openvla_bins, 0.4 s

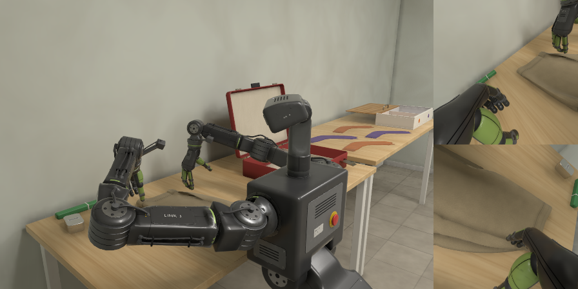R -70 145 1528, 41 76 51, -68 63 -39, 96, tips 15 -12 123, 21 106 124, 4 107 125, -13 106 121, -28 104 102. L -261 165 1169, 17 92 35, 56 20 -80, 46, tips 15 -16 124, 21 -77 125, 4 -78 125, -13 -78 122, -27 -80 109. Base. Camera 628, -2 -96 -26

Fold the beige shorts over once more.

115 147 130 130 135 128 254 128 128 128 128 128 128 128 128 128 128 128 128 128 128 128 128 128 128 128 128 128 123 128 128 128 128 128 128 128 128 128 128 128 128 128 128 128 128 128 128
